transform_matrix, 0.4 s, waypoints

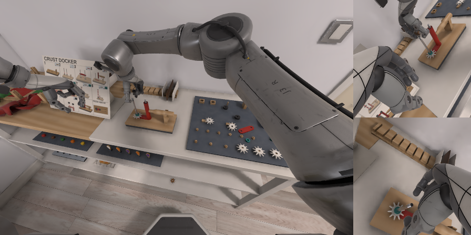R 630 218 147, -22 14 -97, 94 -23 -24, 28, tips 15 20 122, 17 82 124, 7 47 80, -11 43 71. L 511 407 203, 0 0 -100, -78 62 0, 30, tips 15 -28 135, 26 -74 136, 7 -74 135, -11 -44 71. Base. Head 0 46. Camera 136 4 530, 70 0 -72, 0 -100 0
right matrix: 0.257 0.942 -0.215 0.630 0.963 -0.232 0.137 0.218 0.079 -0.243 -0.967 0.147; gripper: 0.028; thumb: 0.015 0.020 0.122; index: 0.017 0.082 0.124; middle: 0.007 0.047 0.080; ring: -0.011 0.043 0.071
left matrix: -0.624 -0.782 0.001 0.511 -0.782 0.624 -0.003 0.407 0.002 -0.003 -1.000 0.203; gripper: 0.030; thumb: 0.015 -0.028 0.135; index: 0.026 -0.074 0.136; middle: 0.007 -0.074 0.135; ring: -0.011 -0.044 0.071
base: 0.000 0.000 0.000
head: 0.002 0.797

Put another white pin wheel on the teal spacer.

right matrix: 0.257 0.942 -0.215 0.623 0.963 -0.233 0.133 0.200 0.075 -0.241 -0.968 0.192; ring: -0.011 0.043 0.070
left matrix: -0.631 -0.776 -0.003 0.511 -0.776 0.631 -0.006 0.406 0.007 -0.001 -1.000 0.203
head: 0.003 0.797
